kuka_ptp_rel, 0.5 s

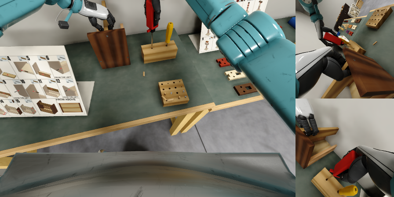R joints 83 -2 -48 39 47 -64 9, 696 -17 1031, 0 9 -100, 92 40 4, 34, tips 3 23 123, 24 69 125, 4 76 126. L joints 90 33 -88 56 118 -50 -72, 667 185 1000, 33 -3 -95, -22 97 -11, 11, tips 15 -34 124, 21 -59 124, 4 -61 124. Torso joints 326. Base. Head 0 62. Camera 126 0 1363, 47 0 -88, 0 -100 0

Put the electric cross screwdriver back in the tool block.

R: PTP_REL {A1 -1.57, A2 0.27, A3 -0.27, A4 0.86, A5 -0.65, A6 0.92, A7 0.40}
R: GRIP(19.8)
R: SET_thumb({thumb_x -1.5, thumb_y -7.8, thumb_z 4.7})
R: SET_index({index_x 0.3, index_y 4.7, index_z 2.1})
R: SET_middle({middle_x -0.4, middle_y 3.4, middle_z 1.9})
L: GRIP(0.0)
